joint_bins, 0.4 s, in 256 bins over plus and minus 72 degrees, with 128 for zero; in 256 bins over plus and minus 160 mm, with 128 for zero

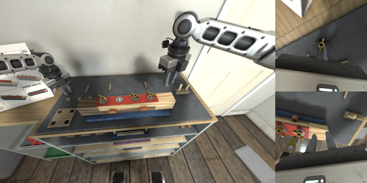R joints 95 37 -83 100 96 -99 -146, 442 -138 161, 0 0 -100, 50 -87 0, 28. L joints 99 53 -121 66 105 -71 64, 516 426 22, 0 0 -100, 82 -57 0, 19. Torso joints 405. Base. Head 0 45. Camera 121 0 420, 71 0 -71, 0 -100 0

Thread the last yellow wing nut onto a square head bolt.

128 128 128 128 128 128 128 66 134 128 124 129 130 126 128 0 127 128 128 128 128 128
